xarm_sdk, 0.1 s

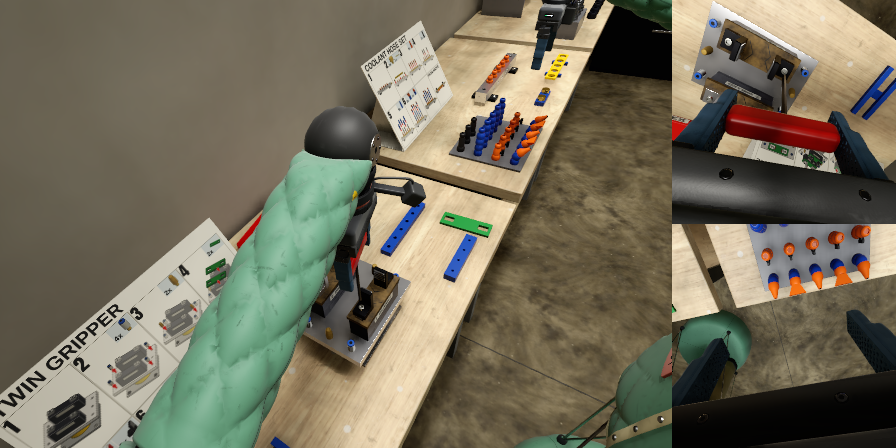R 513 -671 318, 0 0 -100, 0 -100 0, 110. L 602 95 282, 0 0 -100, -25 97 0, 83. Base. Camera 376 408 738, 45 -56 -70, -83 -54 -11
right.set_servo_cartesian([512.8, -670.9, 318.1, -179.9, 0.1, 0.0])
right.set_gripper_position(850)
left.set_servo_cartesian([602.1, 94.5, 282.4, -179.8, 0.0, -165.8])
left.set_gripper_position(642)
base.move(0.0, 0.0, 0.0)

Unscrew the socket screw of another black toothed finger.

right.set_servo_cartesian([512.7, -670.9, 317.8, -179.9, 0.1, 0.0])
left.set_servo_cartesian([602.5, 94.0, 283.1, -179.9, -0.1, -194.3])
left.set_gripper_position(465)
base.move(0.0, 0.1, 0.0)
